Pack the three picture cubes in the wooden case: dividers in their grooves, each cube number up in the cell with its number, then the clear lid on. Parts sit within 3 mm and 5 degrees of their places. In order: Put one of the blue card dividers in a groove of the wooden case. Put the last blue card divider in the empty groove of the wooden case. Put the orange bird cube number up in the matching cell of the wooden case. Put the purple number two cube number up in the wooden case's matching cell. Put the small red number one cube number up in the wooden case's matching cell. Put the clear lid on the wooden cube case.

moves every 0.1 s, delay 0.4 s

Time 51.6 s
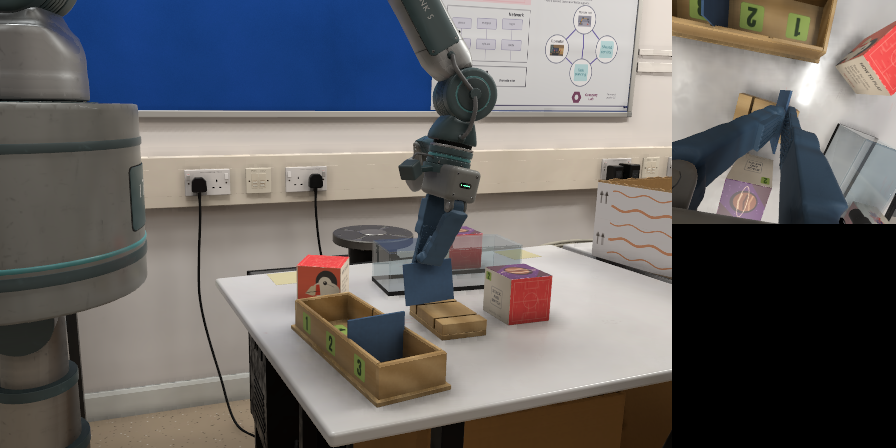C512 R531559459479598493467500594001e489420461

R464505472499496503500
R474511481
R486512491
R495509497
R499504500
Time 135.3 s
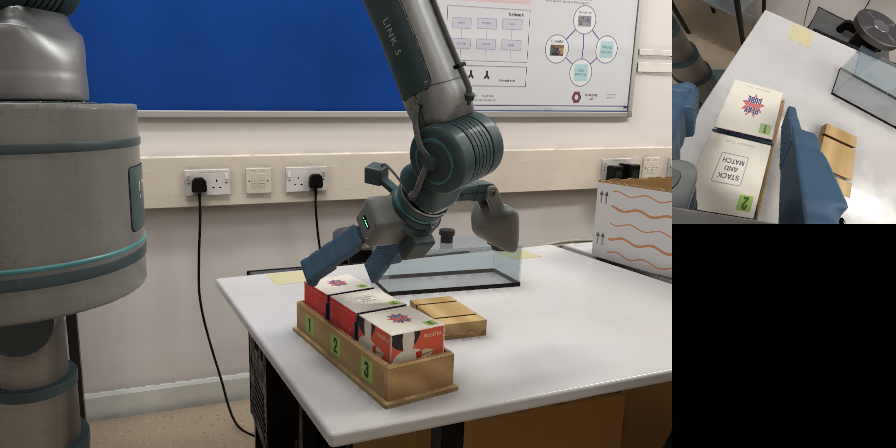C512 R513557450468572562589500546089e487428425

R528493545485505493500
R528494546485505493500
R528496545486505493500
R529496545486504494500
R530496545485505494500
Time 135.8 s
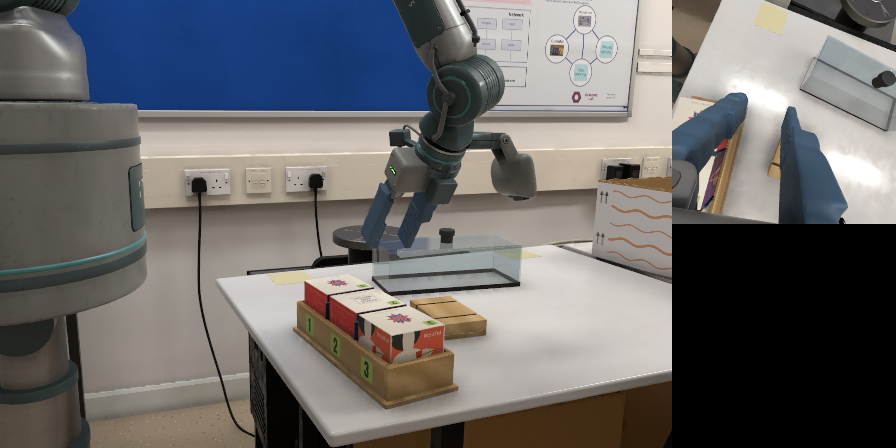C512 R527550468477586545592503540045e487416445

R529497545485505493500
R528499545485505493500
R525503541487504494500
R522507536488503494500
R514509523492502496500
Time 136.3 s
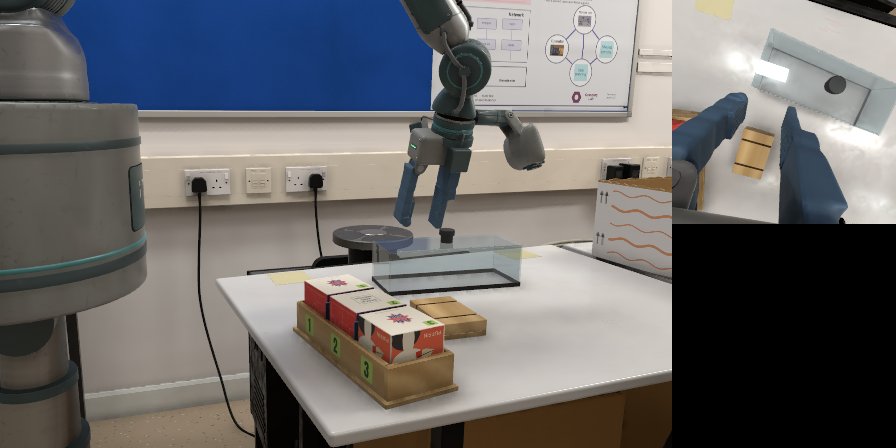C512 R542548491489597523595503532045e486414468

R507507512496502497500
R502503502
R500500499500500499500
hold
hold
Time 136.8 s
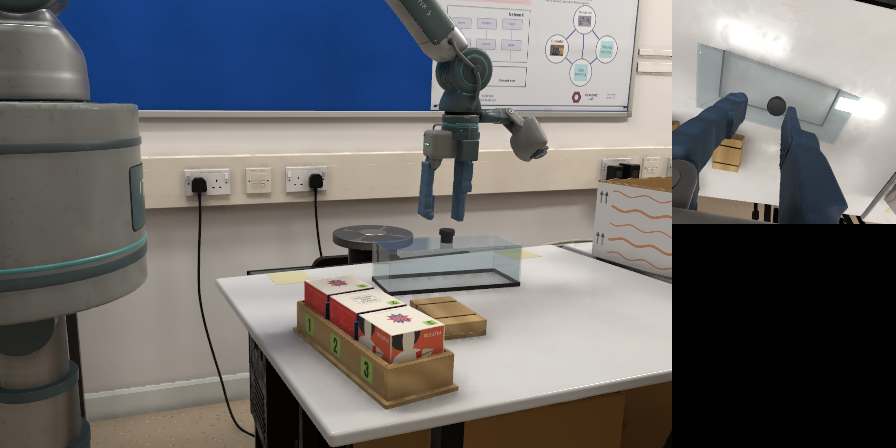C512 R554551511499600501597501525045e486424486

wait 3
R500499499
hold
R499499499
hold
hold
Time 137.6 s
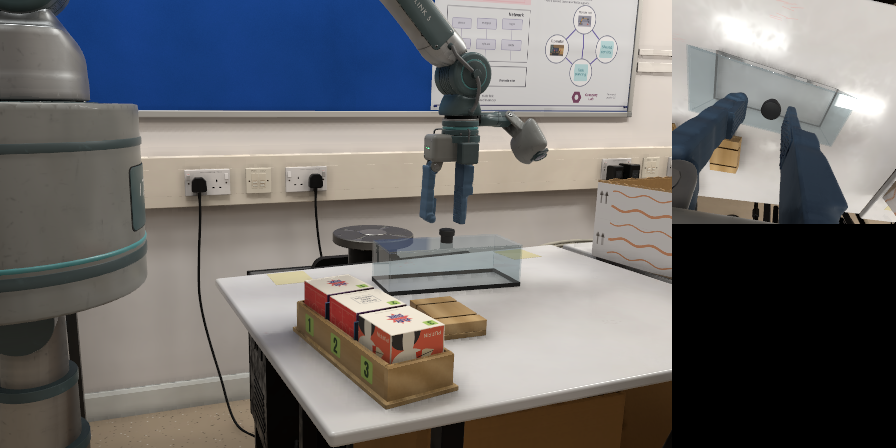C512 R555552511500600500597500525045e486425487

R499503499
R498508498
R497513498499500501500
R497514498
R496511499
R497505499
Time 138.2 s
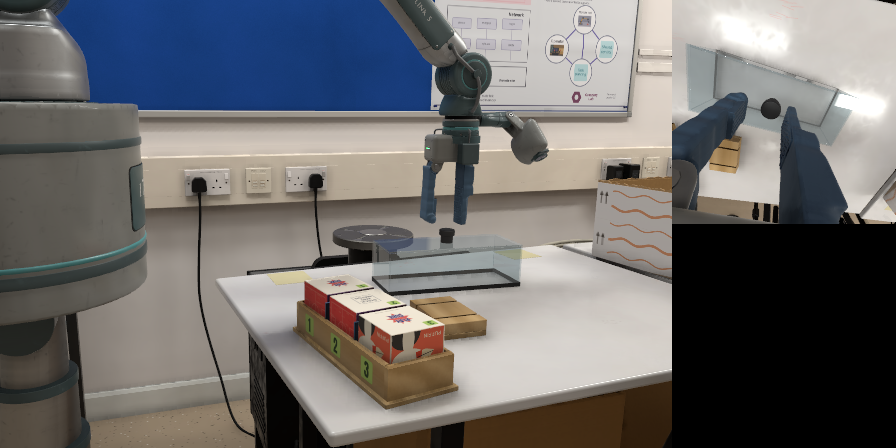C512 R555553511500600500597499525045e486426487

R497501499
hold
hold
R499499499500500500460
R499499500500500500460
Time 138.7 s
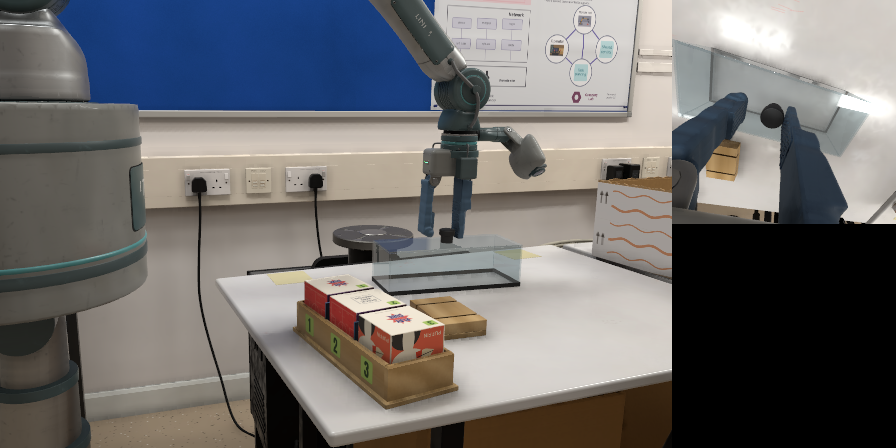C512 R554559510499600499597501525045e487430488

R499499500500500500460
R499498500500500499466
hold
hold
hold
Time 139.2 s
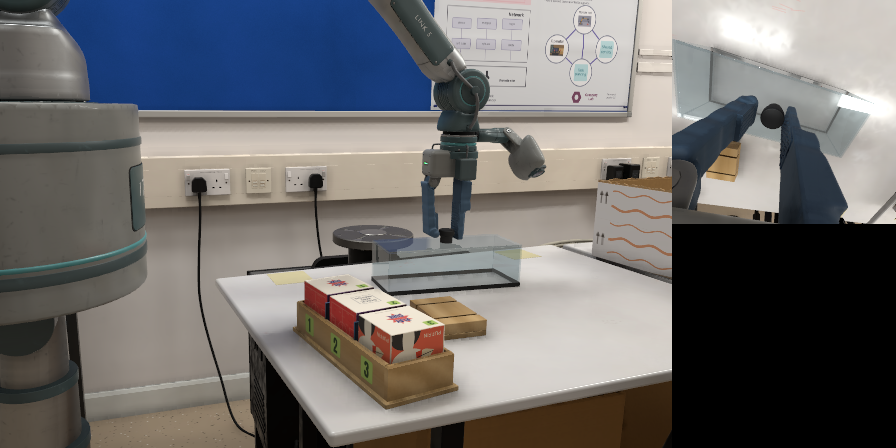C512 R554559510499600499597501525027e487430488

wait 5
R499492499500501500500
R499485498500503500500
R496474492500507500500
R493466484500512501500
R488462472500516501500
R484465463500519501500
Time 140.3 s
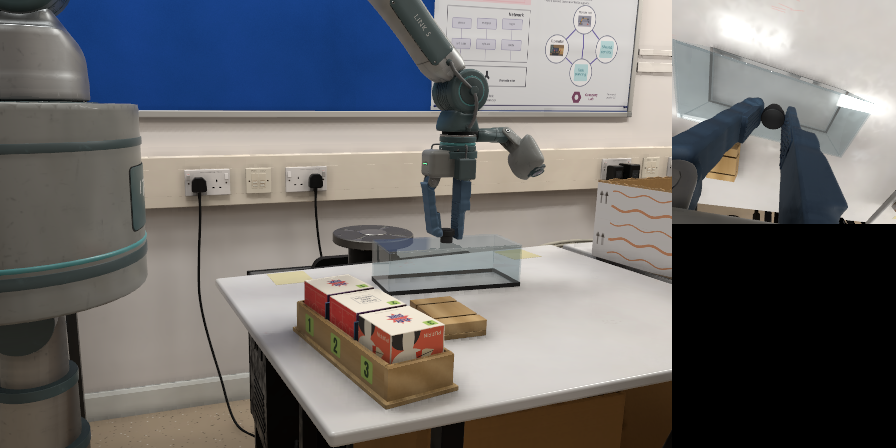C512 R554559510500600499597500524026e487429488

R480471457500520501500
R479477455499520502500
R478482453499520502500
R478485452499520502500
R478486451499520501500
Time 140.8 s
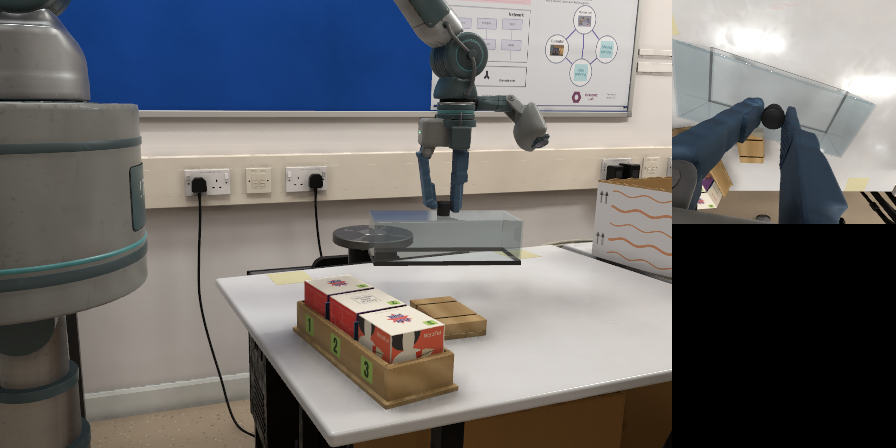C512 R550544500500600500600500502026e483413481

R477487451499520501500
R476488451499520501500
R475490451499520502500
R475492451499520502500
R475494451499520501500
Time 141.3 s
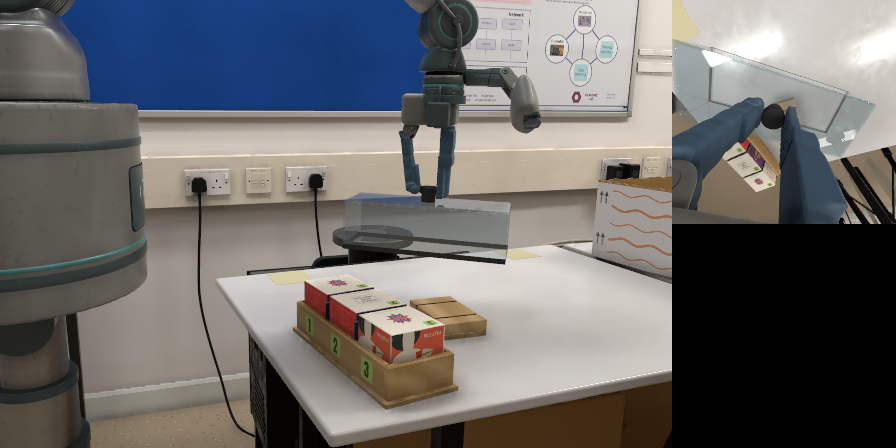C512 R539535476498600500594502466026e478399467

R475495451499520501500
R475495452499520501500
R476498453499519501500
R477501455499518501500
R481507463499515501500
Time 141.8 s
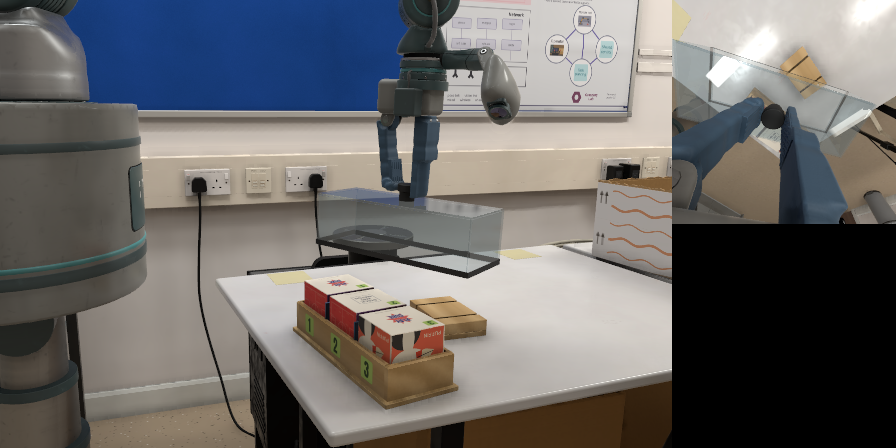C512 R527531451497600500576503435026e472390453

R486510474500511501500
R493510488
R497507496499502501500
R499503500499500500500
hold
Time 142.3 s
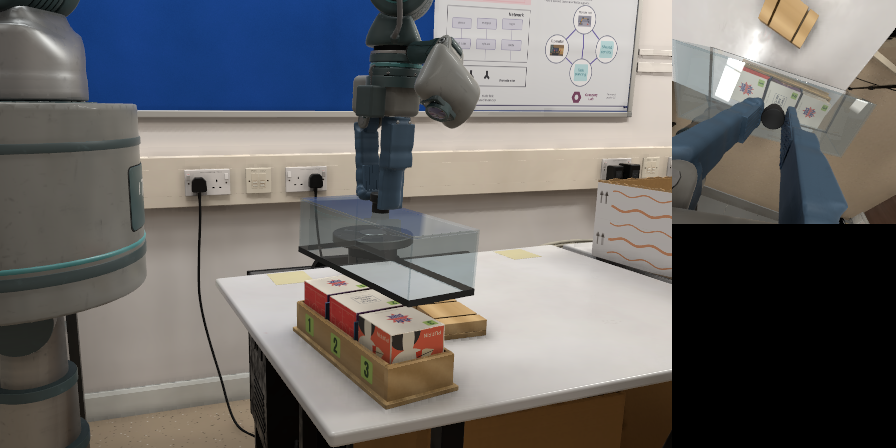C512 R516532428496600501551503414026e468388439

hold
hold
hold
hold
R499498502
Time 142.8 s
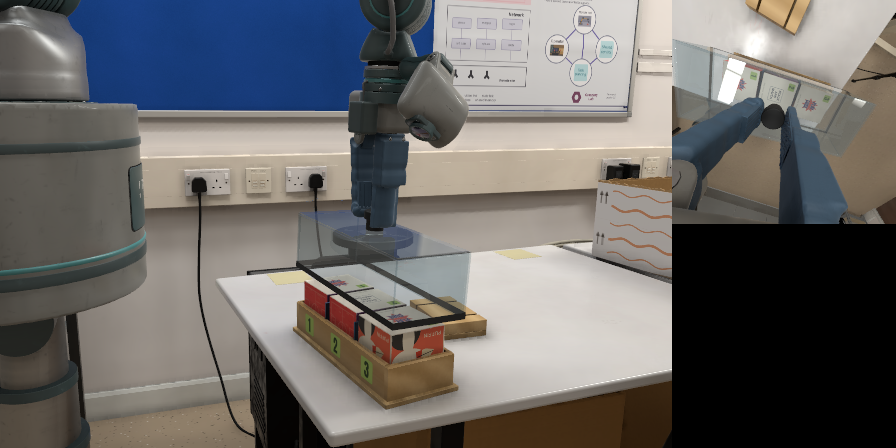C512 R514536425495600501547503412026e469390436

hold
hold
R498498501
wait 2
R499499501500500501500
R499501501499500502500
R499503501
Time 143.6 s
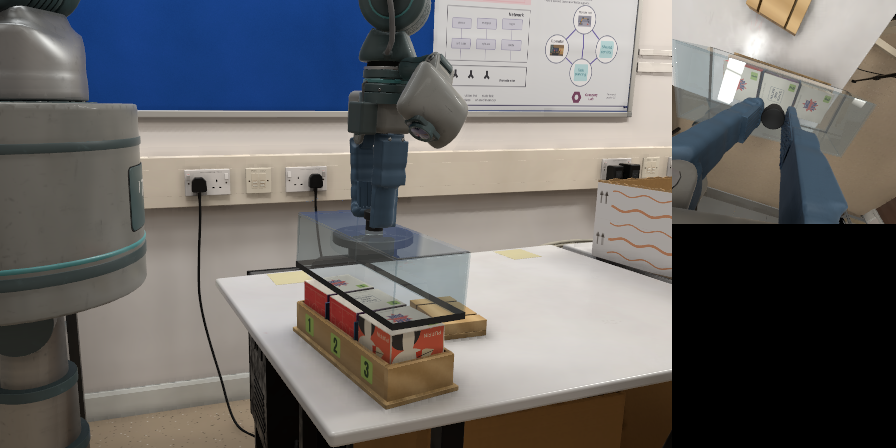C512 R514536425495600501547503412026e469390437

R499504501
R498504500
R498503500
R499503500
R499504501
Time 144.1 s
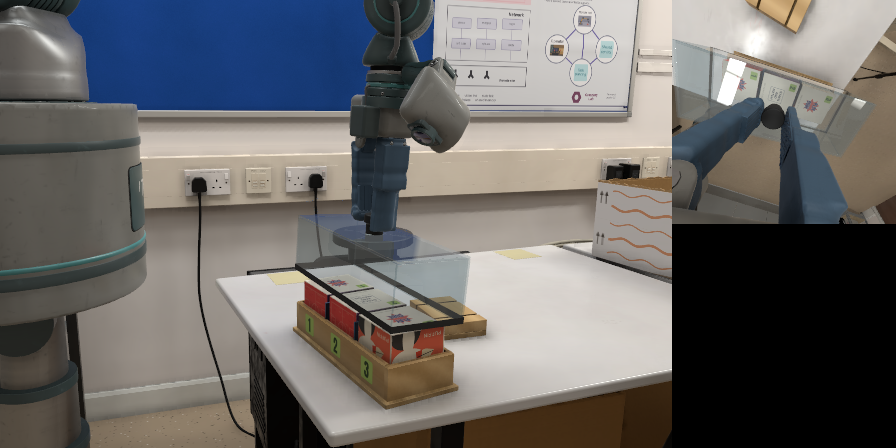C512 R514538425493600500547503412026e471391437

R499504501
R499504501
R499503501
R499504500
R498504500
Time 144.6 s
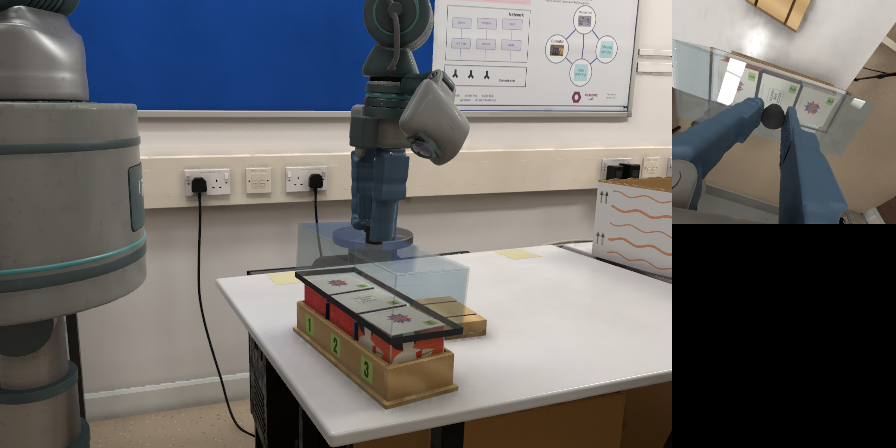C512 R514541425493600500547503412026e472393436

R498504500
R499503501
R499503501
R499504501
R499504500
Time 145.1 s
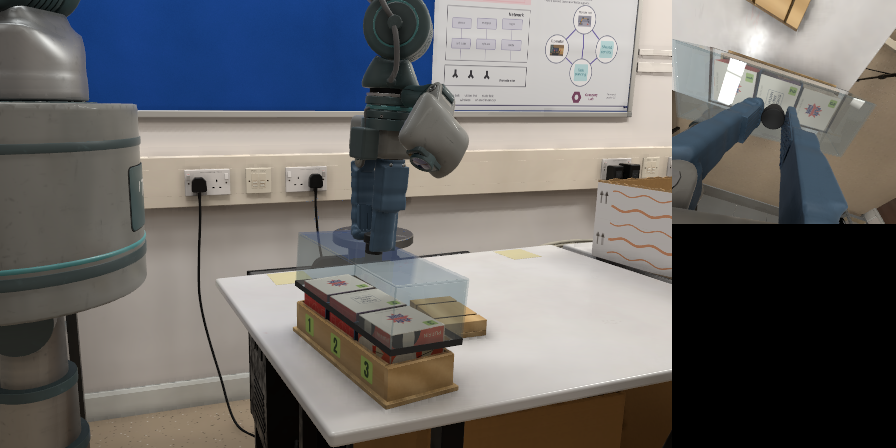C512 R514544425493600500547503412026e474396436

R499503501
R497501501
R496500502
R495501501500500499500
R496502501500500498500
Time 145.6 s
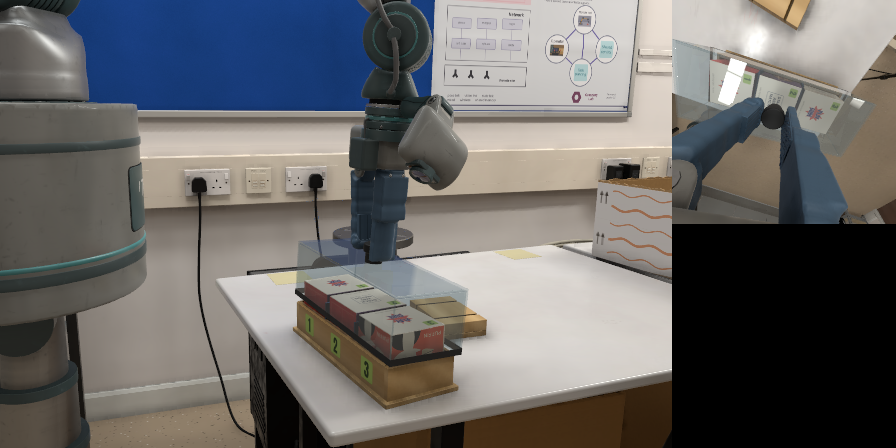C512 R514547425493600500547503412026e475398436

R496503500500500497500
R497503500501500497500
R497503500501500498500
R497503501500500498500
R498503501
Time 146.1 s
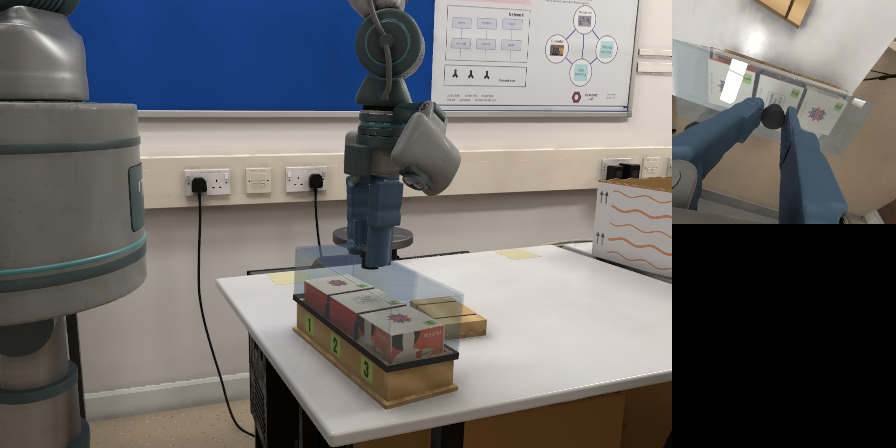C512 R513549425495600499547502412026e476398436

R499502501500500499500
R500502501
R499503500
R499504500
R499504500
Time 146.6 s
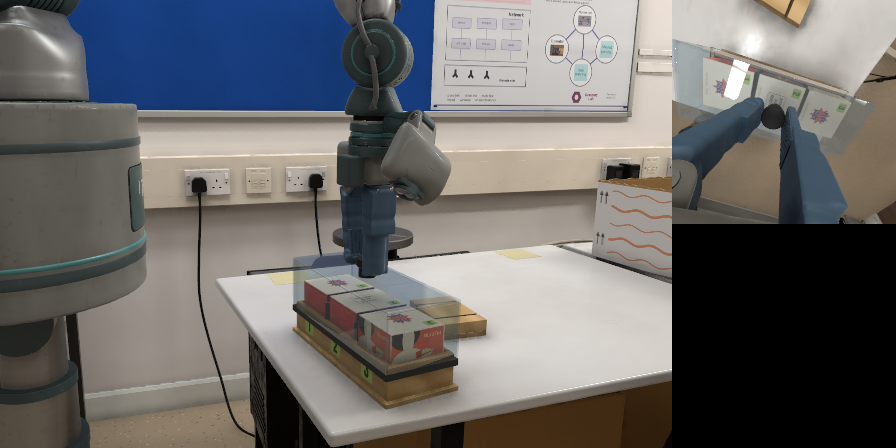C512 R512552425499600500547500412026e476399435

R499503501
R498503501
R499503501
R499503501
R499503501
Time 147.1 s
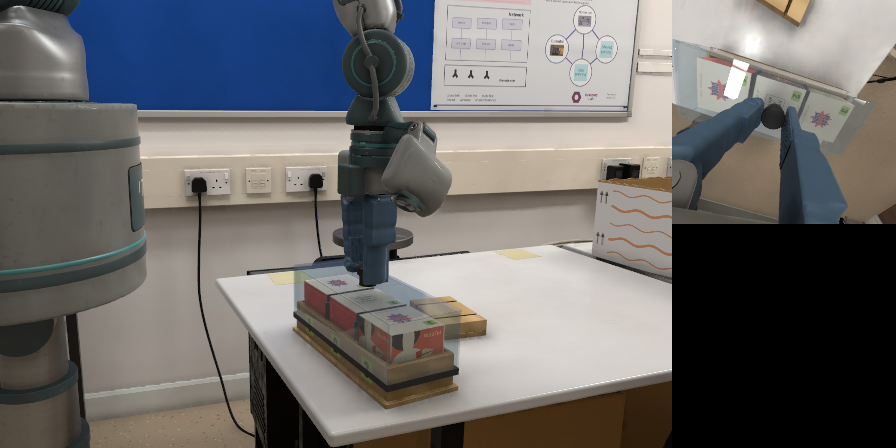C512 R513554425499600500547501412026e477401434

R499504501
R499504500
R499503500
R499498500
hold
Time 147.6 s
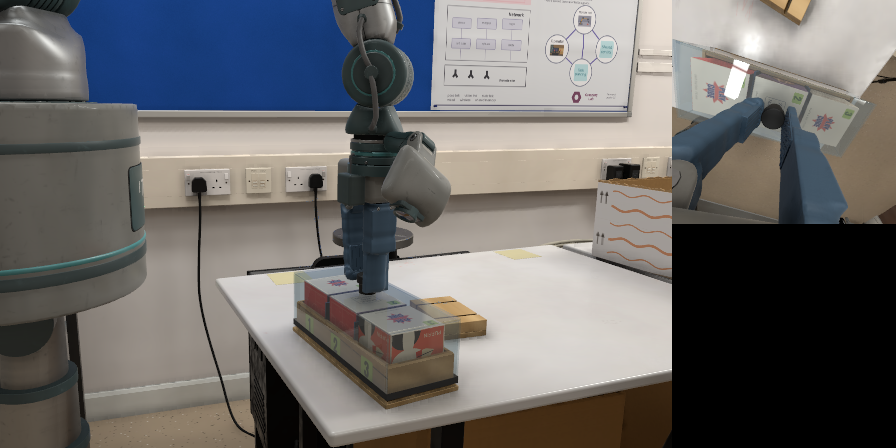C512 R512557425499600500547500412026e479404434

hold
R498498501
hold
hold
R499498500500500500519
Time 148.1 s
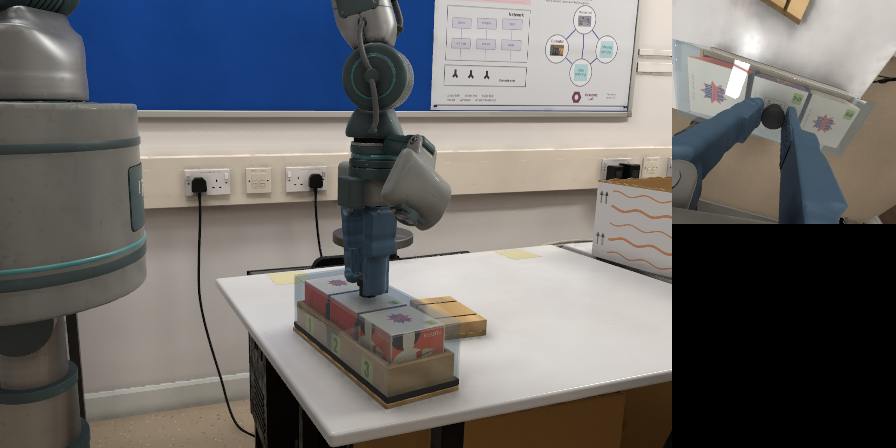C512 R513558425499600500547500412026e479404434

R500498499
hold
hold
hold
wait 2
R499490500
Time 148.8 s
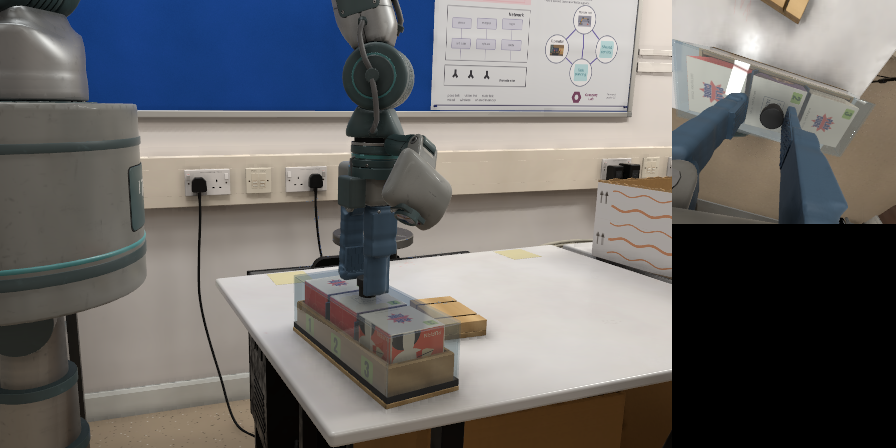C512 R513557425499600500547500412045e479404434

R499478499500500499540
R499463498500500499540
R499455499500500500540
R500457500500500500537
R500467500
R499482500
R499493500
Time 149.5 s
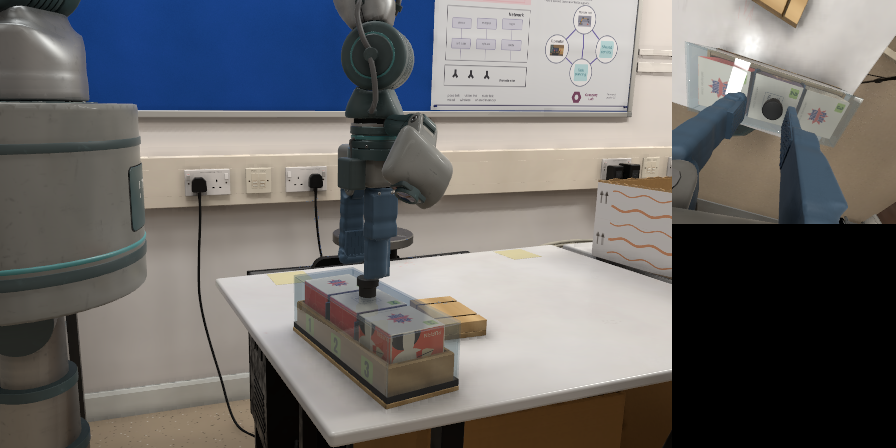C512 R513550424500600500547500412053e475398434

hold
hold
hold
hold
hold
